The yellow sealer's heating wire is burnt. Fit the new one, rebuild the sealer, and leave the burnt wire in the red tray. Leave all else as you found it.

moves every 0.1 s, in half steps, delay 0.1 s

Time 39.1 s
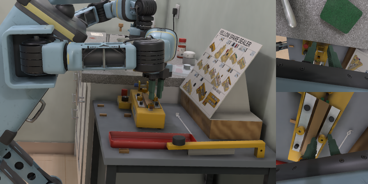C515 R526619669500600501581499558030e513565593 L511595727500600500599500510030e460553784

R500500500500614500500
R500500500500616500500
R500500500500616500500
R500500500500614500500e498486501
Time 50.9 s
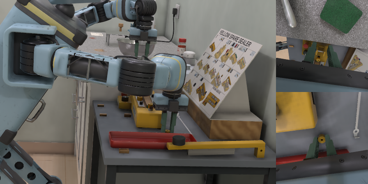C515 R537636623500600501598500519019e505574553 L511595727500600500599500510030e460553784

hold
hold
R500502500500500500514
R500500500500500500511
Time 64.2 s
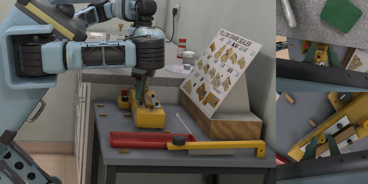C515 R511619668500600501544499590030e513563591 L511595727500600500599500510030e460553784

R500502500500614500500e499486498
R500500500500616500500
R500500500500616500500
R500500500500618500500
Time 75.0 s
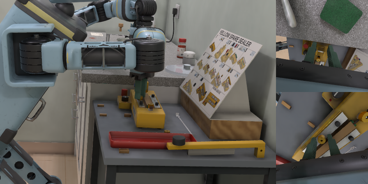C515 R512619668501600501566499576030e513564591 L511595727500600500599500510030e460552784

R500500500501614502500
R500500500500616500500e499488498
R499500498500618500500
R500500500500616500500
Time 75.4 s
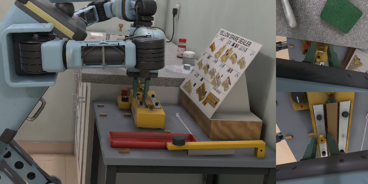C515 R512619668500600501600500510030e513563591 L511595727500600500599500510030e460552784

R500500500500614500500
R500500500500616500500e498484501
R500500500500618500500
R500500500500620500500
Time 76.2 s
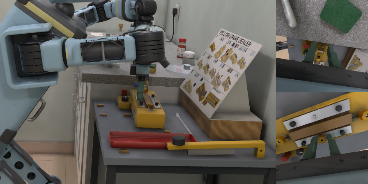C515 R511619668500600501490501400030e512558591 L511595727500600500599500510030e460552784

R500500500500590500492
R502502499500500500500
R500500500500418500490
R500500500500386500500
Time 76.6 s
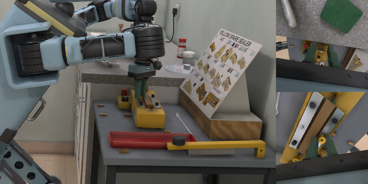C515 R511619668500600501451501413020e512557591 L511595727500600500599500510030e460552784

R500500500500380500500
R500500500500382500500e503510500
R500500500500382500500
R500500500500382500500
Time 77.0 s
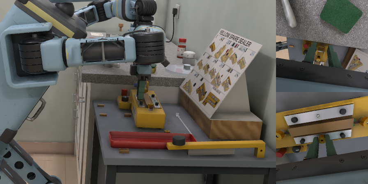C515 R511619668500600501527501404019e512559591 L511595727500600500599500510030e460552784

R500500500500380500500
R500500500500382500500
R500500500500386500500e500502500
R500500500500384500500
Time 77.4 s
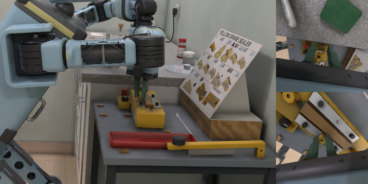C515 R512619668500600501592500460019e513562590 L511595727500600500599500510030e460552784

R500500500500382500500
R500500500500384500500
R500500500500386500500
R500500500500386500500
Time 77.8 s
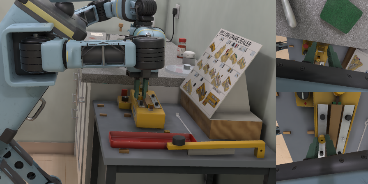C515 R512619668500600501585500553019e513564591 L511595727500600500599500510030e460552784

R500500500500386500500
R500500500500384500500
R500500500500382500500
R500498500500384500500e500500497
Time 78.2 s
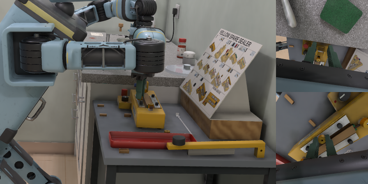C515 R512619668500600501525499597019e513566591 L511595727500600500599500510030e460552784

R500498500500386500500
R498498501500386500500
R500496500500386500500
R500496500500386500500
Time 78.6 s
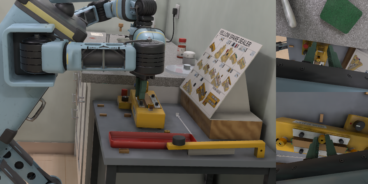C515 R512619668500600501442500582019e513567591 L511595727500600500599500510030e460552784

R500496500500388500500
R500498500500418500500
R500498500500462500500
hold
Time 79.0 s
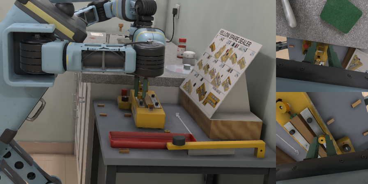C515 R511618668500600501401500516019e513568590 L511595727500600500599500510030e460552784

hold
R500500500500500500500
R500498500
R500496500
R500492500
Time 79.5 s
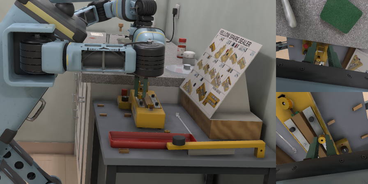C515 R511618668500600501401500515019e513568591 L511595727500600500599500510030e460552784

R498488501
R488484504500506500500e499484508
R473486511500514500500e499482514
R452506521500532500500
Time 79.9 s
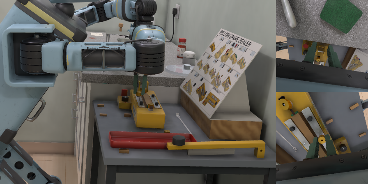C515 R510615668500600501402500518019e513566591 L511595727500600500599500510030e460552784

R437530528500548500500
R441558525500556500500
R455572518500558500500
R475568510501544502500
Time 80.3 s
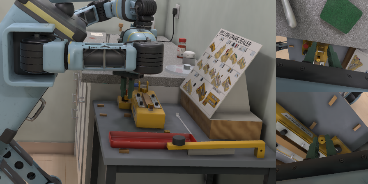C515 R498623673501600501414500552019e513568597 L511595727500600500599500510030e460552784

R491554505501524502500
R497540500500512500500
R500526500
R500516500
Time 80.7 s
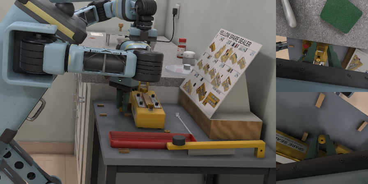C515 R495635674500600501425500566019e513575599 L511595727500600500599500510030e460552784

R500510500
hold
R500502500
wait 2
R500502500500500500515
R500502500500500500511
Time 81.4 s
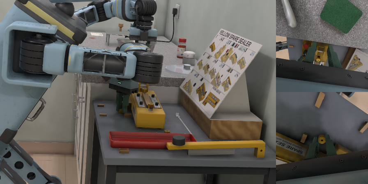C515 R495636674500600501425500566019e513576599 L511595727500600500599500510030e460552784

R500500500
hold
hold
R500496500
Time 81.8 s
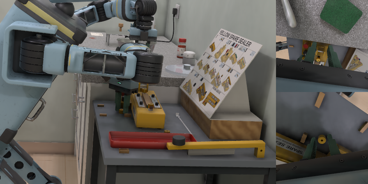C515 R495636674500600501425500566030e513576599 L511595727500600500599500510030e460552784

R500490500
R500484500
R502472499500506500500
R502454499500516500500
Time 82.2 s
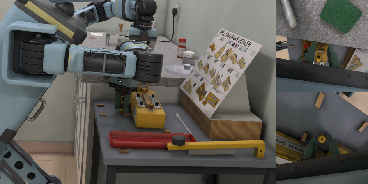C515 R495633674500600501425500566030e513574599 L511595727500600500599500510030e460552784

R511436494500528500500
R527424483500540500500e501454476
R553432467500546500494e500454459
R580456450500548500500
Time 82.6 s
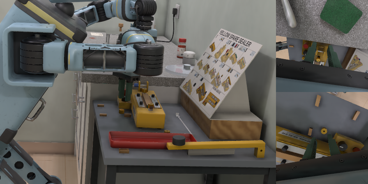C515 R498621672500600501439500580030e513568597 L511595727500600500599500510030e460552784

R597476442500550500500
R600486439498552501500
R585496446498546501500
R562510460500534500500
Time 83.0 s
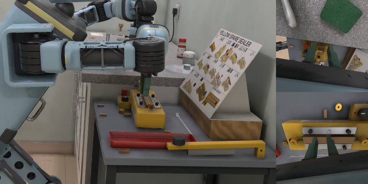C515 R518614661500600501473499596024e513564584 L511595727500600500599500510030e460552784

R539518476500522500500
R516516492
R503510500
R498504501
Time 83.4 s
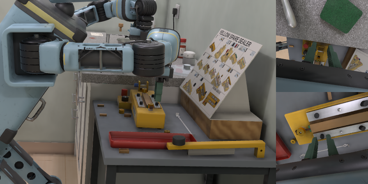C515 R527617655499600501491499600024e513566580 L511595727500600500599500510030e460552784

hold
hold
hold
R500504500500502497500
R500508500
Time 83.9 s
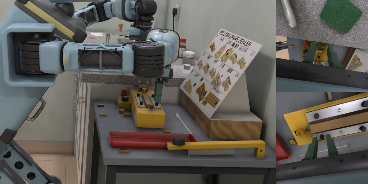C515 R527617655500600501491499600024e513566580 L511595727500600500599500510030e460552784

R500512500
R500514500
R500512500
R500508500500500500476
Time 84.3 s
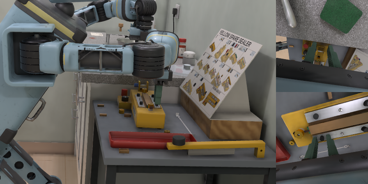C515 R527620655501600501492499600024e513567580 L511595727500600500599500510030e460552784

hold
R500502500
hold
hold
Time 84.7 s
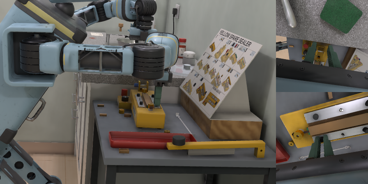C515 R527620655501600501492499600010e513568580 L511595727500600500599500510030e460552784

hold
R500496500
R500488500
R500476500
R496468501
R475466507
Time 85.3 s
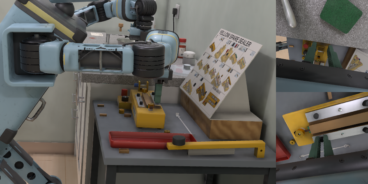C515 R527616655501600501492499600010e513565580 L511595727500600500599500510030e460552784

R447470517
R415486528e501482520
R390504536e502492532
R378516540e504500543
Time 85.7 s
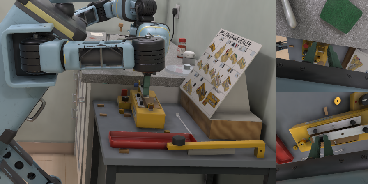C515 R513613659501600501492500600010e513563582 L511595727500600500599500510030e460552784

R381524538e504504549
R403550530e504520546
R434574523
R465582511501498502500
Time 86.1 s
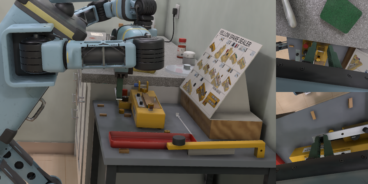C515 R490621666501600500492500600010e513564592 L511595727500600500599500510030e460552784

R490568503
R497548500
R500530500
R500518500
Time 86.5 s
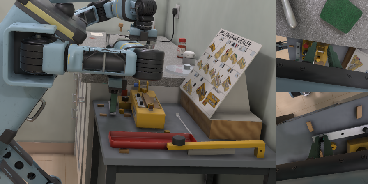C515 R487635667501600501491499600010e513573595 L511595727500600500599500510030e460552784

R500510500
R500504500
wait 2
R500502500500500500514
hold
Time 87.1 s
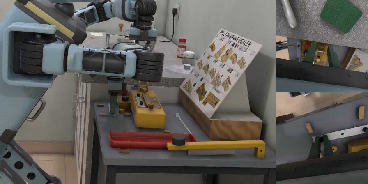C515 R487636667501600501491499600010e513574595 L511595727500600500599500510030e460552784

R500498500
R500492500
R502486499
R503480497
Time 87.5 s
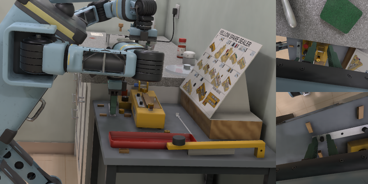C515 R487635667501600501491499600024e513574595 L511595727500600500599500510030e460552784

R511468494
R526456487
R551446474
R572444462
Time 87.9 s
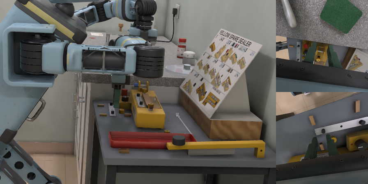C515 R491627665501600501491499600024e513570592 L511595727500600500599500510030e460552784

R583446456
R581452457498500501500
R565472465e494482464
R545494476
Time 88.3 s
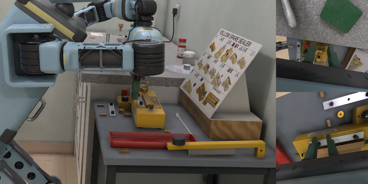C515 R508616656500600501491499600024e513565580 L511595727500600500599500510030e460552784

R526506487
R509510495
hold
hold
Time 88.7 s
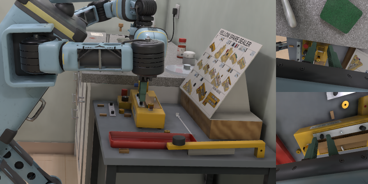C515 R513617654500600501491499600024e512564577 L511595727500600500599500510030e460552784

hold
hold
R500504500
R497508500500502500500
R497514500
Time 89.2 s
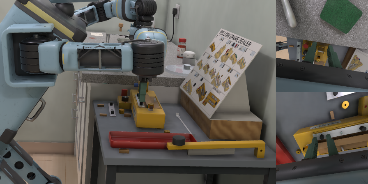C515 R513618654500600501491499600024e512564577 L511595727500600500599500510030e460552784

R500516500
R502512499
R500508500500500500476
R500504500
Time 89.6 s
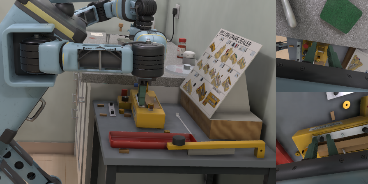C515 R513620654500600501492499600019e512566577 L511595727500600500599500510030e460552784

hold
hold
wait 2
R500496500
R500488500
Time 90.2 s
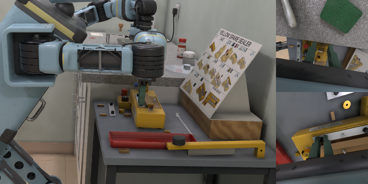C515 R513621654500600501492499600010e512566577 L511595727500600500599500510030e460552784

R500476500
R499468496
R495466481
R489468458
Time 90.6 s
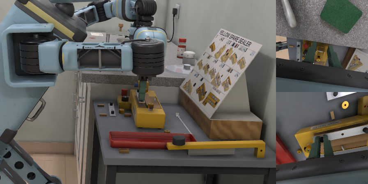C515 R512615653500600501492499600010e512564577 L511595727500600500599500510030e460552784

R481482426
R475498402e469498402
R471518395
R474534405
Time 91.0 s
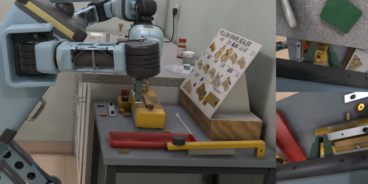C515 R508613636501600501492499600010e508562562 L511595727500600500599500510030e460552784

R483562434
R489582465498498501500
R496578488
R500562497e499524496
